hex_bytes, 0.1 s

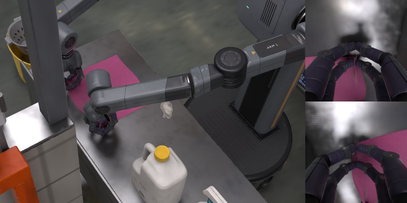R -211 1587 1170, 1 100 1, 88 -1 48, 0, tips 22 -7 175, 22 12 175, -22 6 174, -22 -7 174. L -77 1588 977, 1 100 1, -88 1 -48, 0, tips 22 5 177, 22 -8 177, -22 -11 176, -22 6 176. Camera 2453, 6 82 57, 100 -7 0

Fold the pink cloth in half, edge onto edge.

8037FA807800800800FFF8008008008008008008008008008008008007FF802805800800800FFF800800800800800800800800800800800800
